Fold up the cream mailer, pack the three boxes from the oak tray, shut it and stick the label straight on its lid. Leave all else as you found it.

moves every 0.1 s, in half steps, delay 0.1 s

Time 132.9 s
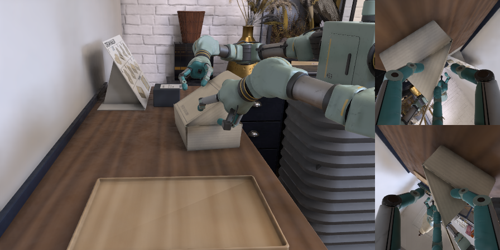C520 R507564515485551415598518494061t500462647i532520646m466519646e567545612 L518564455456552573411482459061t500538646i533480647m467481646e590540360

hold
Lm501499500
R503498500500500500500m503501500
Li500500499m501499500
hold
L504496499
Rm503502500
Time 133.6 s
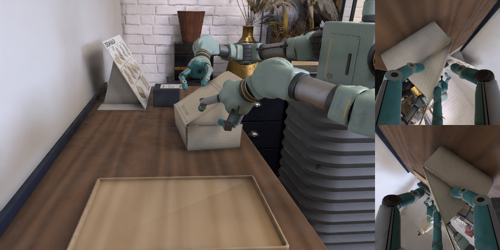C520 R508564516486551415598519495061t500462647i534520647m467519646e567545613 L519564455456551573411482459060t500538646i533481647m467481646e591540359

hold
hold
R509488508506500501500t500498500i501501500m501503500 L478504508476514496500t500503500i503499500m498497500
R517478517512498498500t500489500i509505500m493507500 L456510516453528490500t500512500i510495500m489492500
R522468523516498500500t500481500i516509500m482513500 L438512523436538486500t500520500i517490500m479487499
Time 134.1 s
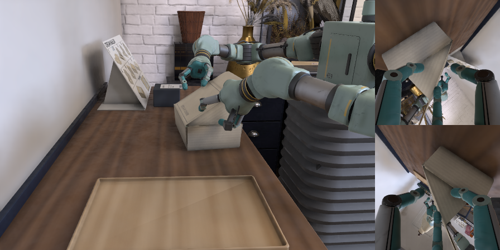C520 R508563516486552416598519495061t500461647i534520647m467519647e567545613 L518564455457554572410481460061t500539646i534480646m467480646e590539360

R528468521517498499500t500481499i517509499m479513499 L441514523437536484500t500518500i516491500m477486498
R557468502527496498500t500488499i512506499m486506499 L462516514456528488500t500511500m481487498
R588468481539496496500m494501500 L485522504480518491500m489491498
R611466465547494497500m499498500 L501528494496510493500
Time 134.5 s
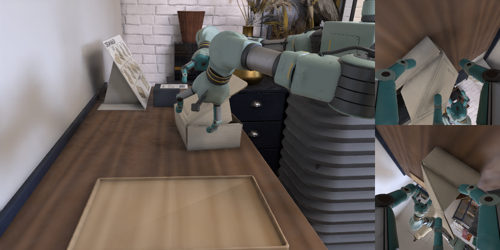C520 R513559520487561422598518498101t500442647i550528646m449532646e568538615 L508567458478580556403481489104t500559646i550471647m443469645e570527375

R615470454550496497500 L504530492505506493500m500497500
R610482429550496497500 L505528493507506489500m505498501
R604496400551494496500 L505528496507506486500m509500502
R600506380551494496500e388406338 L505528496508506485500m511502502
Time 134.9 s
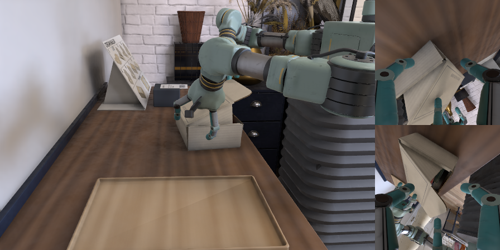C520 R533555513490582443599516505104t500441646i552529646m448530646e562525610 L508572457485581557401487494112t500559646i551471646m435465644e569530376

R599510375551494496500e397404305 L505528493508506485500m513503502
R590526383550496497500 L508522494507504489500m514504502
R581540391549496496500 L512514498504504492500m514504502
R572554399547496497500 L514508501503502495500m513504502
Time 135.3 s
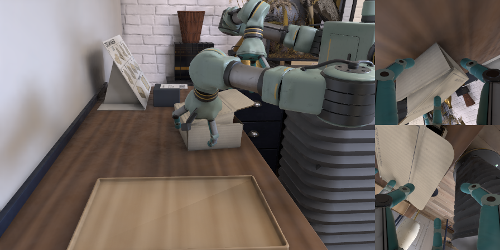C520 R550557492493596472598511513104t500441646i552529646m448530646e544508577 L509577457495578562400497497108t500560646i552471646m442466645e568533377

R564554408541496497500 L513506503503502495500m512504501
R545538439527496498500 L510504502m510503501
R524518472513498500500
R506502498
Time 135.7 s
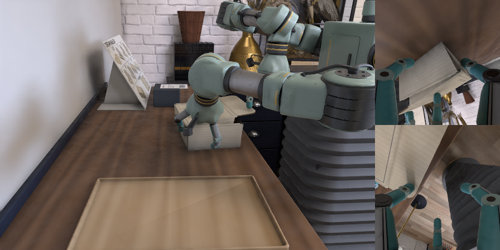C520 R562567476494600498598506518104t500441646i552529646m448530646e539504542 L511578457499577564400500498102t500560646i552471646m450470647e568535377

Lm506501500
Lm504501500
L503500500
Lm501500500
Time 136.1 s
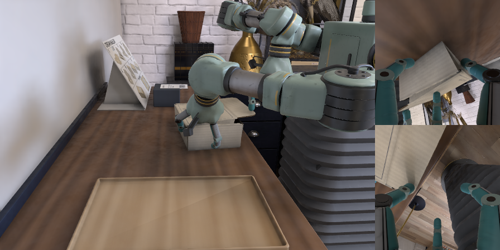C520 R562568476494600499598506518104t500441646i552529646m448530646e539504540 L511578457499577564400500498100t500560646i552471646m453471647e568535377

R503496500 Lm501500500
R501496502 Lm501500500
Lm501500500
Lm500499500
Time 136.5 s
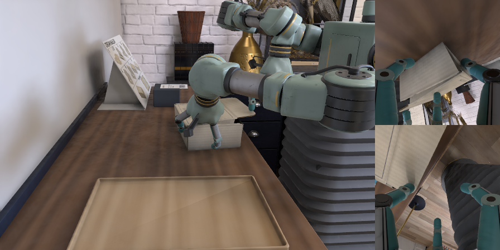C520 R562567475494600499598506518104t500441646i552529646m448530646e539504540 L511579457499577564400500498101t500560646i552471646m451471647e568535377

hold
R501496502 Lm499499500
hold
R503506503 Lm499500500
R505524503 L507496502m499500500
R507538505 Lm498500500
R505544503
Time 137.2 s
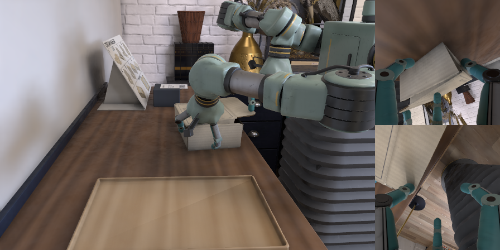C520 R562569475494600499598506518104t500441646i552529646m448530646e539505540 L511579457499577564400500498102t500560646i552471646m450471647e568535377

R503542503 L503498503
R503542503
R503542503t500500501
R500546503500500497500t500497501
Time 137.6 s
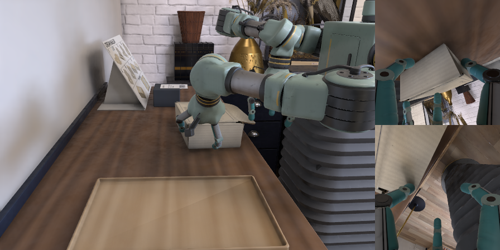C520 R563576476493600499598507518102t500443646i552529646m448530646e538509540 L512579457499577564400500498103t500560646i552471646m448470647e569535377

R498548504
R498550504t500498501 L500502503m504502500
R497530503 L501498504502496493500
R497496500t500496500 L505488506507490481500m502500500
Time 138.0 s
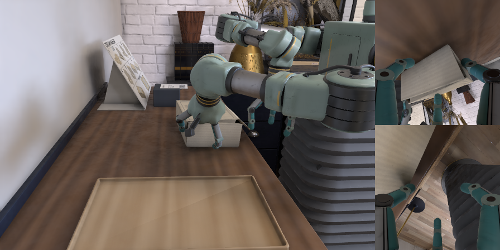C520 R563584476494600499598506518102t500442647i552529646m448530646e537515539 L512579457499577564400500498105t500562646i552471646m447470646e568535377

R497464500 L506480508511486473500
R492452499t500495499 L506478510514484470500t500495500
R483448498t500494499 L503480510515484472500t500493501m499500500
R476450496t500493499 L502484512514484473500t500490501
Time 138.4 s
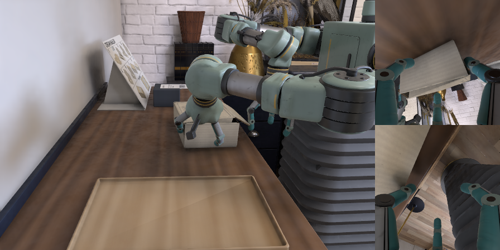C520 R563582476495600499598505518101t500444647i552529646m448530646e537513539 L512577458504573569401514491107t500566646i552471646m449470646e568536378

R468454496t500491499 L502486512512486477500t500488501
R461460494t500490499 L503488510510488481500t500486501
R457470492t500489499 L502490509508490485500t500484501
R454480492t500489498 L501490507505490488500t500484501
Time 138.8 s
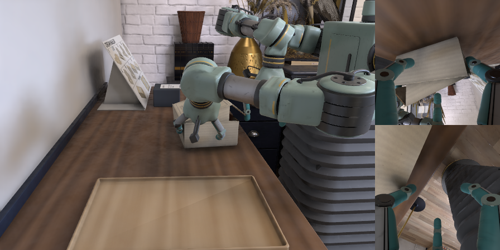C520 R558574475495600499598505518102t500444647i552529646m448530646e538508541 L511575459507566574406529483107t500566646i552471646m448470646e567538379

R461488494 L501492507504494492500t500485501m502501501
hold
Rt500491499 Lt500488501m505502501
Lt500487501m505503501
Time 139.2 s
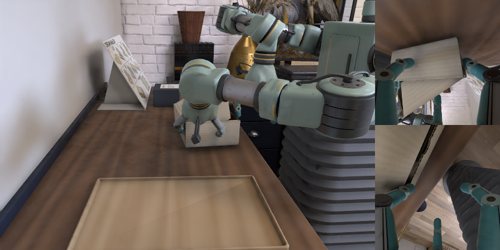C520 R552572474496600500598504518102t500442646i552529646m448530646e539507542 L510574459506564577408534479106t500561647i552471646m445469646e567539379

Lm505503501
Rt500488499 Lt500487500m506503501
R492496499 L509498505498502501500
R486496499 L509500505498506504500t500486500m506504501
R483496498t500487499 L511502504495510509500m507504501
R486496499 L510504502493514514500
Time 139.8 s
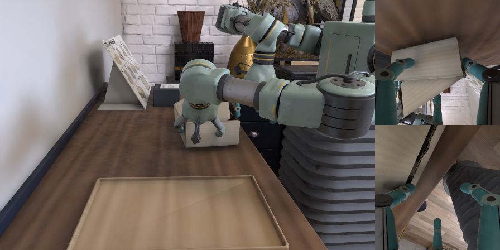C520 R551572474495600500598505518103t500442646i552529646m448530646e539507542 L510574459506564577408533480106t500561647i552471646m445469646e567538379

Rt500486499 L513504503490516516500t500486499m509503500
R496496501t500485499 L514504501488516517500m510503500e497486503
R500496500t500484499 L514506501488516520500t500486499m512502501e496482501
R500494500t500482498 L513510500488516523500e500484497
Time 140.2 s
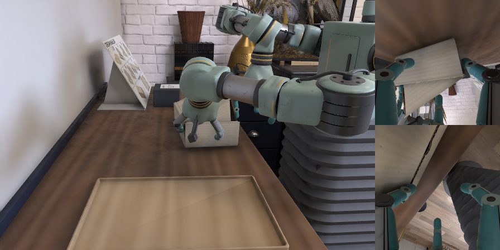C520 R550573474496600500598504518101t500445647i552529646m448530646e539507542 L510575458506568573404524485106t500560647i552471646m442471646e567537379

R507492502t500482498 L513514500486516524500m515502501e499490498
R515484503498500504500t500481497 L514514501485516526500m516501502e502492496
R529482504 L514520501483516527500t500493500m519499502e503500497
R543482501 L514524501482516528500t500496500m523497503e502502499
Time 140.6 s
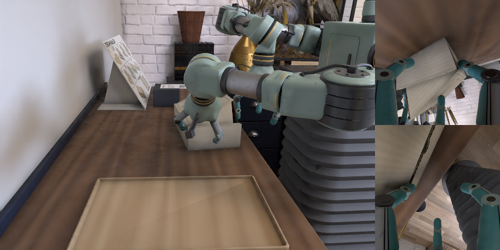C520 R552573474497600500598503518103t500441648i552529646m448530646e539507542 L510576457502572569401511492103t500553646i552471646m437476645e568534377

R545492494t500485497 L511526501480514529500t500499500m528496503e503500497
R538520492t500492498 L508528501480512529500t500503500m527496502e506494492
R521538488t500497499 L508532501482510525500t500505500m530493502e505496493
R504548486t500503500 L508532504484506518500t500508500m534491503e502502499
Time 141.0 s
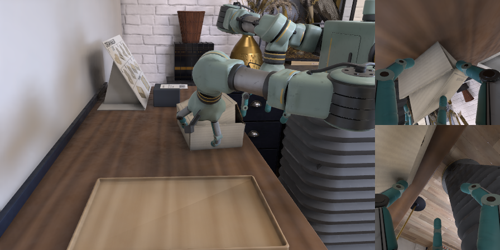C520 R560573473495600499598505518113t500427645i552529646m448530646e539507539 L511576456494576565400494498103t500550646i552471646m434480644e570534375

R493538488t500505501 L509532505t500507500m538488503
R492522494t500504501 L508526506485504507500t500505500m537488502
R497506500t500505501 L504510502490504506500m527492499
Rt500503500 Lm525492498
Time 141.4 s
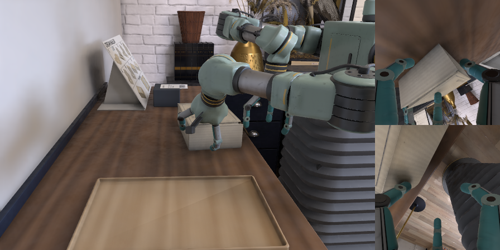C520 R560580471494600499598506518107t500436646i552529646m448530646e538512536 L511579457490578562401488500100t500558647i552471646m450472647e571534375

Rt500503500 Lt500501500m524491498
Lm523491498
Lm522491498
R509504505t500500501 L508512501496502498500
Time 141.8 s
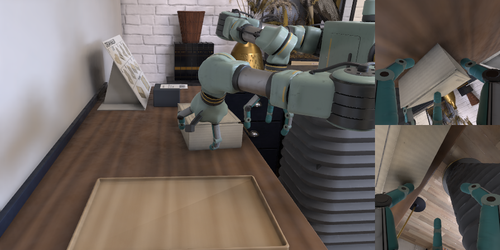C520 R560580471494600499598506518104t500440646i552529646m448530646e538512536 L511579457490578562401487501101t500560647i552471646m451472647e570534375

R520516512500504500500 L511506501500504487500m521491499
R527528517 L513502503503502482500
R527534519 L514500504503500482500m518493499
R520518517t500499500 L511496507505496481500m513496499
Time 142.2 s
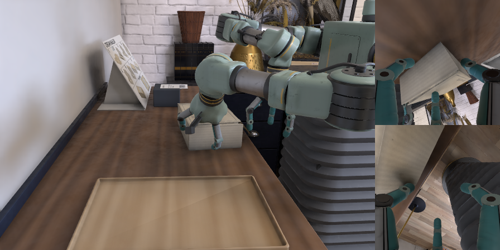C520 R562583473494600499598506517103t500441647i552529646m448530646e538514536 L512579457496577563400494501100t500560647i552471646m457466647e570534376

R510492512 L506490508507490474500m508498499
R501468504 L505486509511486470500m503499499
R493454501 L502482509511484470500m494502500
R484452500 L501484507511484473500m485506501
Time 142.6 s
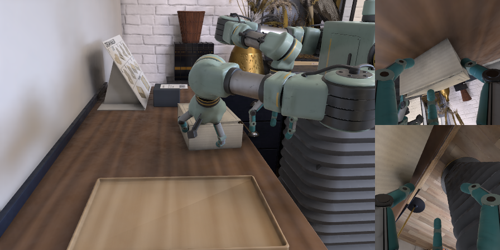C520 R564583475494600499598506517104t500441647i552529646m448530646e537515537 L513577458504574568401510495097t500560647i552471646m467463646e568535377

R479452500 L499484508511484475500m484506501
R472458497t500498499 L499486508510484478500m488504500
R465462495 L499488508510486481500t500498500m493502499
R459474495 L499492506507490486500t500497500
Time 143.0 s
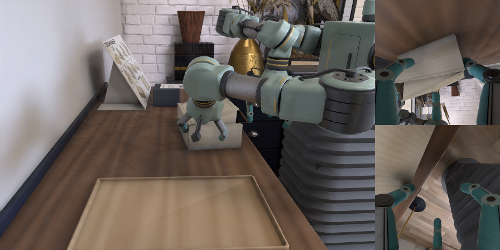C520 R561575474494600499598506517102t500442647i552529646m448530646e538509539 L513575459509567573405527487103t500562646i552471646m451469647e568537378

R456484495t500495499 L499494506505492491500t500496500m498501500
R466494497 L501494504t500495500
R480496498t500494500
R493498501t500493500
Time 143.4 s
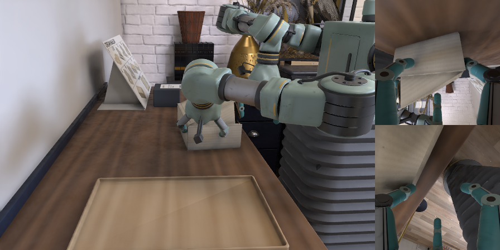C520 R553572473495600499598505517102t500443646i552529646m448530646e539506540 L512574460509564576408534482105t500562646i552471646m448470646e568538378

L503496503500500500500t500494501
Rt500493500
hold
Lt500494500
